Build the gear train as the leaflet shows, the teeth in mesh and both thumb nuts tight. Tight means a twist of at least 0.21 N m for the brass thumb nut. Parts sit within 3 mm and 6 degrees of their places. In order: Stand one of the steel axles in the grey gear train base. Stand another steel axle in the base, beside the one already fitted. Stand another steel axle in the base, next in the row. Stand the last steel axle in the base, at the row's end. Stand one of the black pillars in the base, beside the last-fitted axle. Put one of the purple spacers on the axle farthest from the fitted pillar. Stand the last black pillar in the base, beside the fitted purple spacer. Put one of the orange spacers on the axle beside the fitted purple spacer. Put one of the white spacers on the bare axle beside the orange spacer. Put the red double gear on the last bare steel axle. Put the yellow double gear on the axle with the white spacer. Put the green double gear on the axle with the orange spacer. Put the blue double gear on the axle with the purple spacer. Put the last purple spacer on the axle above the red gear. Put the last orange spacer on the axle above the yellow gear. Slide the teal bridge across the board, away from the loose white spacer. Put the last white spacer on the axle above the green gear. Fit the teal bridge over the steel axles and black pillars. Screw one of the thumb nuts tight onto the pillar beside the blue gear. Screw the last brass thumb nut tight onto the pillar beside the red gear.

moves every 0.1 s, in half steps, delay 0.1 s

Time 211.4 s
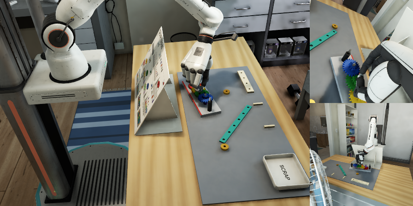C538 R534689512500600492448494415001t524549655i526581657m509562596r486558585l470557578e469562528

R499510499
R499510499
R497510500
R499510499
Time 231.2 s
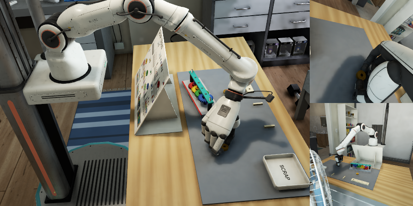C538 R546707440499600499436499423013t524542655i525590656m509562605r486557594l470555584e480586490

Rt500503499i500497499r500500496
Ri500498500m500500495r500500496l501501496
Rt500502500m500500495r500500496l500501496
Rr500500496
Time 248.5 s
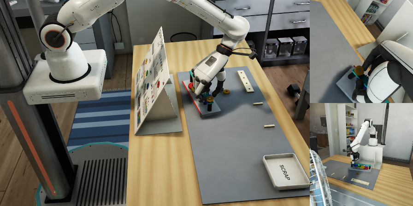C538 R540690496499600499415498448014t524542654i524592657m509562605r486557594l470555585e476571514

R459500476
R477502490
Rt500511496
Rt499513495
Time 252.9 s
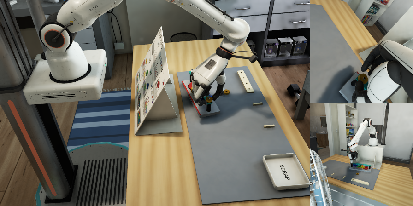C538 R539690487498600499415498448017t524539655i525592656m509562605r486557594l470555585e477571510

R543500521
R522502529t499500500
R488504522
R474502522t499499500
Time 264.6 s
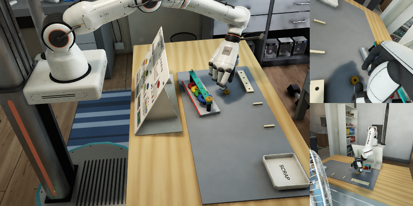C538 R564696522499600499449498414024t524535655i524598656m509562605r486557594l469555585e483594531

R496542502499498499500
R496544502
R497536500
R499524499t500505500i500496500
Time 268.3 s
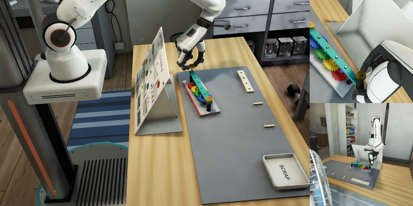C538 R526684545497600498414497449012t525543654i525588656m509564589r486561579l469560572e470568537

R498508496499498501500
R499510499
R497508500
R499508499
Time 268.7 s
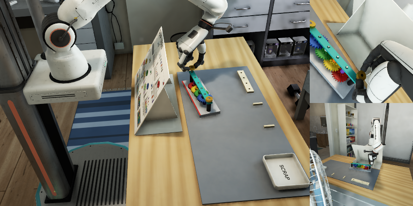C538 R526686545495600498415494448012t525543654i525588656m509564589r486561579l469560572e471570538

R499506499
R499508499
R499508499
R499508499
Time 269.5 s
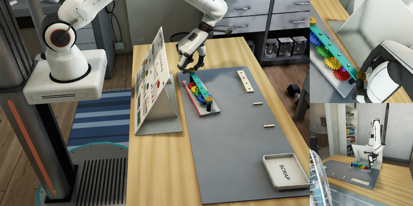C538 R526689545495600498415494448013t525542654i525588656m509564589r486561579l469560572e472572538

Ri500501500
hold
hold
R505502488503500494500
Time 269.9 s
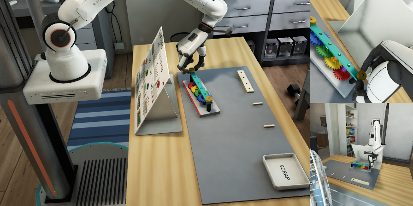C538 R526689545495600498415494448015t525540654i525590656m509564589r486561579l469560572e472572538

R512502481504500493500
R523502486503500494500t500501500
R527502497i500501500m500499507r500499502l500499502
R506502505i500501500m500498509r500495505l501496504
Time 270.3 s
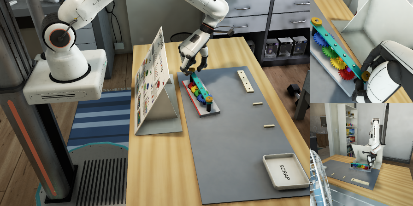C538 R531690543498600499415498448015t525541654i525592657m509563590r486561580l469559573e473572536

R482500513m500499508r500498507l501497507
R474500522r500499503l500499502
R479500529r500500502l500500502
R489500533r500500502l500500501
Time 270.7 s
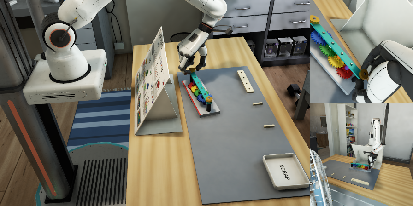C538 R528690546499600499415499448015t525541654i525594657m509562598r486558585l469557577e472571537

R494500530
R472500504i500496498
R450500478
R473500470i500499500m500500502r500499502l501500502
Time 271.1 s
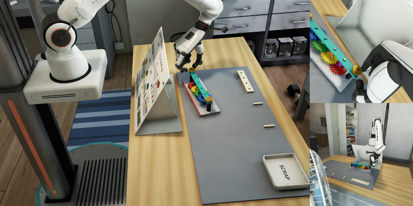C538 R524690549499600499415498448014t525541654i525591656m509562598r486558587l469556579e470569540

R509500476i500501501m500500503r500500503
R523502475t501502500m500500503r500500503l500500502
R520502467t504503500m500500503r500500503l500500502
R508502459
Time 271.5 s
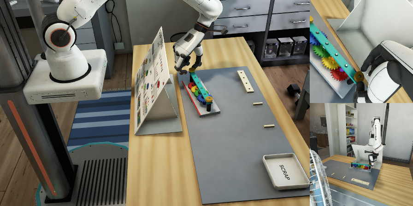C538 R525689544499600499415499447019t521537655i525591657m509562601r486558591l469556581e470567537

R501502463t505507499
R519500491
R541500521500502500500t501508498
R524502527t500502499m500500501l501500501
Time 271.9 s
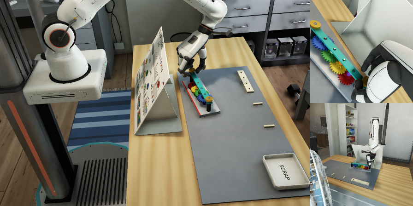C538 R529689541499600500415499448013t526543655i525592657m509562603r486558592l469556582e471569535

R488504522t499499500m500500502r500499501
R473502521t498497501l501499501
R479500529r500500501
R490500534
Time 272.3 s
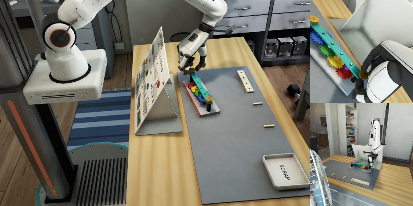C538 R528690546498600499414498448014t525543655i525593657m509562604r486557593l470556584e472571537

R494500530i500498499
R472500504i500497499
R451502477i500497499
R472500469i500499500l500500501
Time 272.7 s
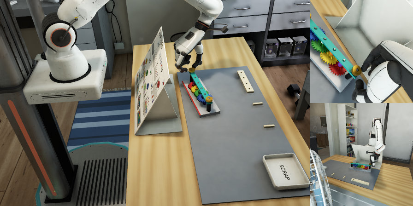C538 R524690549499600499414498448014t524542655i525591657m509562604r486557593l470555584e470569540

R509500476m500500501
R523500475
R520500467t504502499
R508502459t506504498
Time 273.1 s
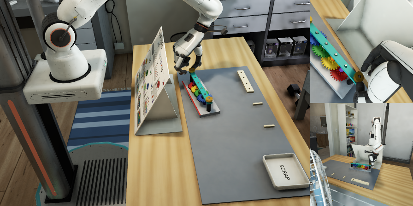C538 R525689544499600499415499448019t520536656i525591657m509562605r486557593l470555584e470567537

R505502462t507508498
R522502491t504510497
R543502521t501509498
R524504527t499502499i500501500
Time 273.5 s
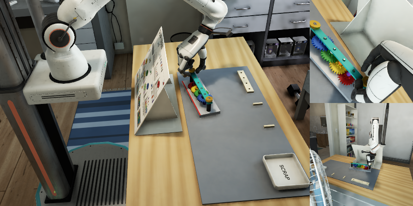C538 R531689542498600499414498448011t527544654i525591657m509562605r486557593l470555585e473572536

R488504522t498498501
R473500521
R479500529i499499500
R490502534t499499500
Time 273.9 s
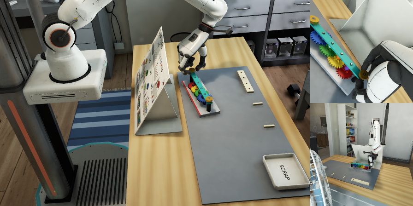C538 R528690546498600499414498448014t525543655i525593657m509562605r486557593l470555585e472571537

R493500531
R472500504i500497499
R452502475i500497499
R473502467i500499500
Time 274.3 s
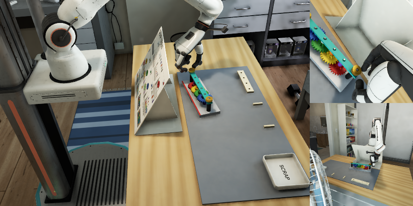C538 R524690549499600499414498448013t525542654i524591657m509562605r486557593l470555585e470570540

R509500476
R524500474
R520500467t504502500
R508500459t505504499
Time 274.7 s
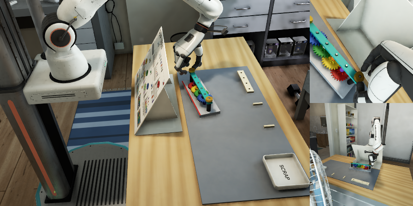C538 R525690545499600499415499448018t520537656i524591657m509562605r486557593l470555585e469567537

R503500462t506507498
R521502489t504509497
R542504522t502508498
R524504530t499502500
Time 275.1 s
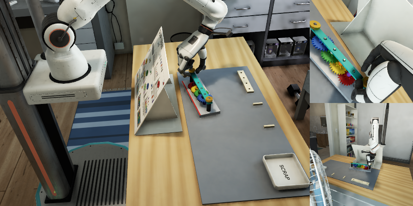C538 R529689540498600500414498448012t527543654i524591657m509562605r486557593l470555585e471569535

R488504519t498498501
R479500508i500501500
Ri500501500
Rt499499500
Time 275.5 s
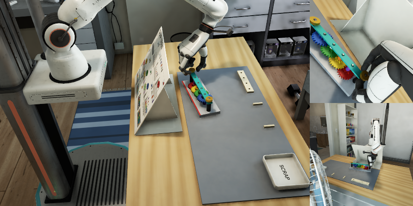C538 R529690544499600499414498448013t525542655i525592657m509562605r486557593l470555585e472571537

hold
R497502503i499499500
R492500512i499498500
R487500523
R489500533
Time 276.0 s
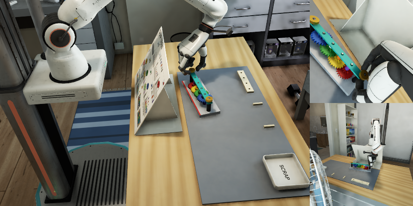C538 R528690545498600499414498448015t524542655i524593657m509562605r486557593l470555585e472571537

R491502533i500497499
R472502504i500496499
R454502474i500499500
R473500467
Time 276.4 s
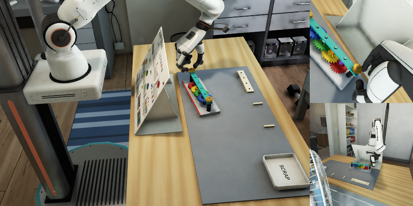C538 R525690550498600499414498448014t524541655i524591657m509562605r486557593l470555585e470570540

R510500477
R524502476t502503499
R520502467t504503499
R507500460t505504499
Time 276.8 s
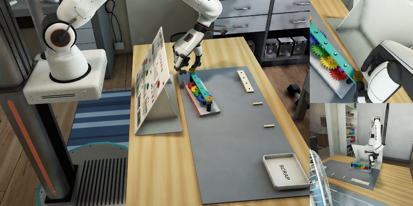C538 R524690546499600499415499448016t521539655i524591657m509562605r486557593l470555585e470568537

R501502463t505506499
R521502489t504509498
R540502518t502508498
R522502526t500502499
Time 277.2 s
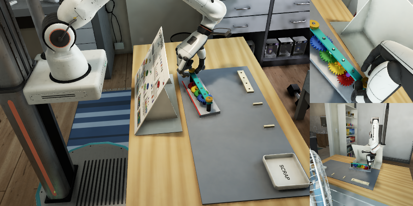C538 R528690540498600500414498448014t526542655i524591657m509562605r486557593l470555585e471569535

R490502520t498498500
R475500521
R479500529
R490502537i500499499
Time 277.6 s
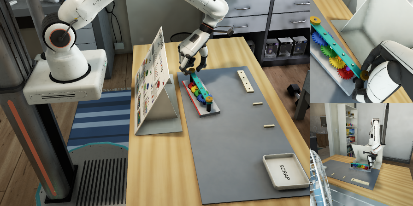C538 R529690545498600499414498448013t525543654i524592657m509562605r486557593l470555585e472571537

R496502531
R475502504
R454502474i500497499
R473500467i500499500
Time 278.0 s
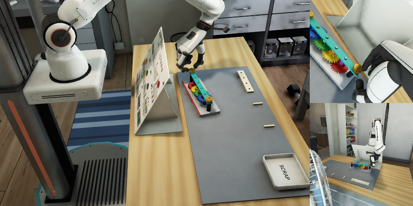C538 R525690550498600499414498448014t525542654i524592656m509562605r486557593l470555585e470570540

R508498477
R522502476
R518502468
R508500461t504504499
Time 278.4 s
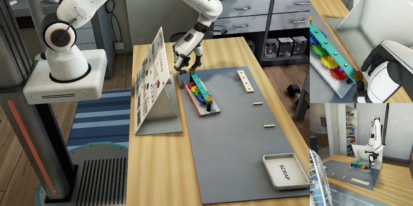C538 R524690546499600499415499448017t522539655i524592656m509562605r486557593l470555585e470568538

R503500464
R524502492t502505499r500500501
R541502521t501505499
R522502529t500501500
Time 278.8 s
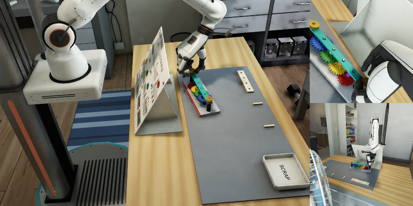C538 R528690540498600500414498448014t525542655i524591656m509562605r486557593l470555585e472569535

R488502522t499499500
R473502524
R477500531t499499500
R487502534
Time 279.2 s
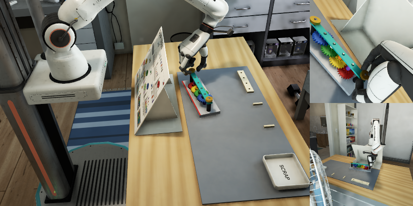C538 R529690545498600499414498448014t525542654i525593657m509562605r486557594l470555585e472571537

R494502530
R472502504i500497499
R451502477
R472500469
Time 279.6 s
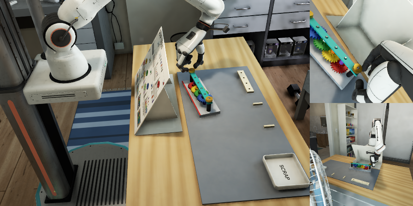C538 R525690550498600499414498448014t525542654i524592656m509562605r486557594l470555585e470570540

R512498475i500500501
R526502475i500500501
R521502468i500501500
R508500461t504503500
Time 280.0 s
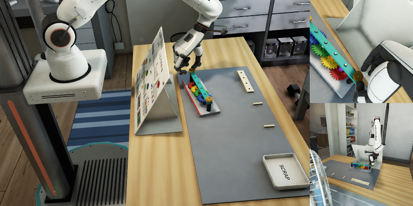C538 R524690545499600499415499448015t522540655i524591657m509562605r486557594l470555585e470568537

R503502462i500500499
R521502489t503507499
R539502520t501506498
R521502527t500502499
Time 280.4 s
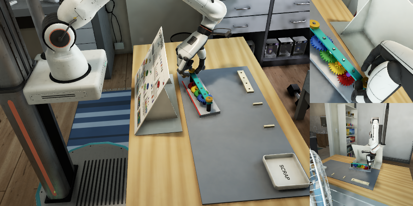C538 R528690540498600500414498448014t526542655i525592656m509562605r486557594l470555585e472569535

R487502520t499499500
R474500522t498498501
R479500529i499499501
R490500534t499499500
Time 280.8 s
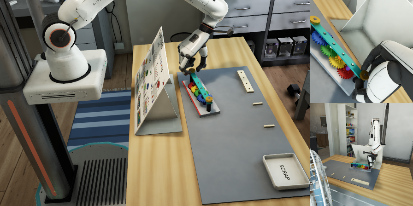C538 R529690545498600499414498448014t525543655i525593656m509562605r486557594l470555585e472571537

R496500528i500497500
R473502503
R450502478i500497499
R459500476i500500499
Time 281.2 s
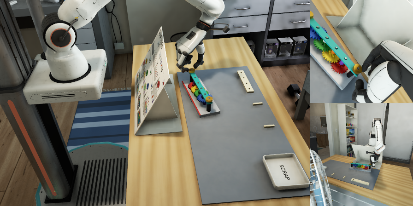C538 R525690550498600499414498448014t524542655i524591657m509562605r486557594l470555585e470570540

R484498491
hold
hold
hold
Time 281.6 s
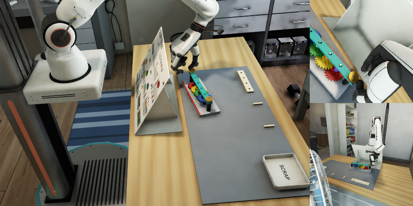C538 R520690547499600499414499448014t524541655i524591656m509562605r486557594l470555585e468565538

hold
R498500496t501501499
hold
hold
Rt502502500
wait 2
R512502490
R525504482t502502499
